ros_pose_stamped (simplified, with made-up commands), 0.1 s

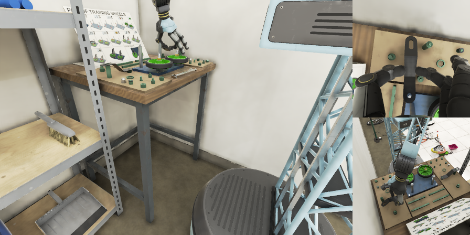R 726 -397 875, -1 -36 -93, -100 -5 3, 22, tips 0 -26 158, 30 104 172, 0 19 161, -30 104 172. Base. Camera 149 586 1012, 40 -78 -49, -88 -48 3
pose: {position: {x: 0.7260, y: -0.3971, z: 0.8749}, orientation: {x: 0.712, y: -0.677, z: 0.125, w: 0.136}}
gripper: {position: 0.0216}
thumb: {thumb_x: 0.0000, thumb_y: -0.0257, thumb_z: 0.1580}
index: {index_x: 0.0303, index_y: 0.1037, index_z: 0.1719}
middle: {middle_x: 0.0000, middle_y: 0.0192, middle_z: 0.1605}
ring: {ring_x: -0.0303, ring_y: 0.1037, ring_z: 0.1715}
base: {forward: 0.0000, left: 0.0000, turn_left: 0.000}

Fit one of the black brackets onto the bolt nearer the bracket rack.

pose: {position: {x: 0.7205, y: -0.3906, z: 0.8958}, orientation: {x: 0.736, y: -0.647, z: 0.142, w: 0.141}}
gripper: {position: 0.0070}
thumb: {thumb_x: 0.0000, thumb_y: -0.0219, thumb_z: 0.1570}
index: {index_x: 0.0303, index_y: 0.1036, index_z: 0.1720}
middle: {middle_x: 0.0000, middle_y: 0.0132, middle_z: 0.1575}
ring: {ring_x: -0.0303, ring_y: 0.1035, ring_z: 0.1716}
